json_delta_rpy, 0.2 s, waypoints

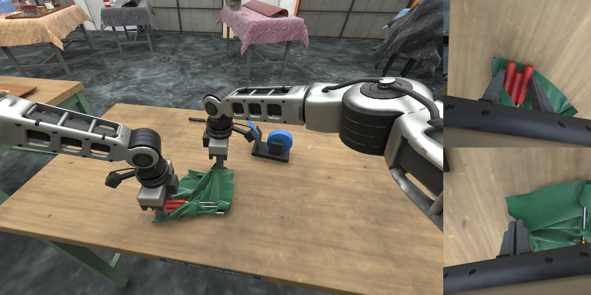R 512 26 892, 0 0 -100, -100 5 0, 2. L 377 163 867, 0 0 -100, 100 1 0, 41. Base. Camera 123 4 1318, 73 3 -68, 5 -100 0

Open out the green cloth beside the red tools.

{"right": {"position": {"x": 1.9, "y": 2.1, "z": -1.0}, "rotation": {"roll": 0.0, "pitch": -0.1, "yaw": 0.0}, "grip": 0.00}, "left": {"position": {"x": -3.0, "y": -0.1, "z": 0.0}, "rotation": {"roll": 0.0, "pitch": 0.1, "yaw": -0.2}, "grip": 0.31}, "base": {"forward": -0.1, "left": 0.1, "turn_left": 0.0}}
